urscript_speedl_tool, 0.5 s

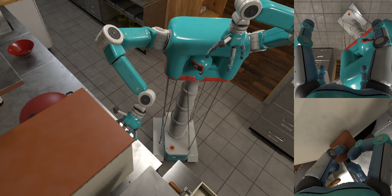R -84 803 392, -50 72 -49, 51 70 50, 6, tips 0 0 123, 20 0 91, 0 20 91, -20 0 91. L 340 530 630, 0 100 0, -100 0 2, 126, tips 0 73 123, 73 0 123, 0 -73 123, -73 0 123. Camera 1112, 3 79 61, 100 -4 0

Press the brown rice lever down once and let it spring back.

speedl(in_tool([0.000, 0.008, 0.005, 0.00, 0.00, 0.00]), a=5) # right
rq_move(242) # right
set_thumb([0.000, 0.000, 0.000]) # right
set_index([0.000, 0.000, 0.000]) # right
set_middle([0.000, 0.000, 0.000]) # right
set_ring([0.000, 0.000, 0.000]) # right
speedl(in_tool([0.000, 0.000, 0.000, 0.00, 0.00, 0.00]), a=5) # left
rq_move(0) # left
set_thumb([0.000, 0.000, 0.000]) # left
set_index([0.000, 0.000, 0.000]) # left
set_middle([0.000, 0.000, 0.000]) # left
set_ring([0.000, 0.000, 0.000]) # left
